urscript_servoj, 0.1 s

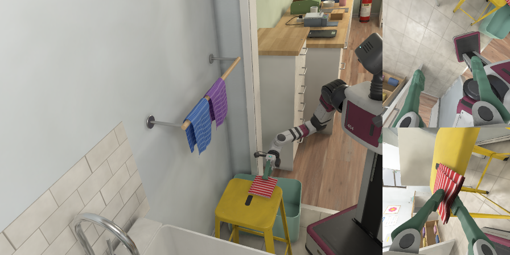R joints -12 28 104 88 -43 -156, 417 -245 661, 71 63 -33, -25 -21 -94, 11. L joints 16 147 99 -32 98 -170, 270 289 1142, 0 0 -100, 0 -100 0, 100. Torso joints 618. Camera 1024 827 1799, -21 -82 -54, -93 34 -15
servoj([-0.2180, 0.4902, 1.8158, 1.5382, -0.7461, -2.7304]) # right
rq_move(226) # right
servoj([0.2849, 2.5581, 1.7299, -0.5515, 1.7059, -2.9688]) # left
rq_move(0) # left
set_torso([0.618])

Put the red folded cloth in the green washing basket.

servoj([-0.2301, 0.5115, 1.9572, 1.3944, -0.7611, -2.5205]) # right
rq_move(255) # right
servoj([0.2869, 2.5559, 1.7289, -0.5532, 1.7086, -2.9684]) # left
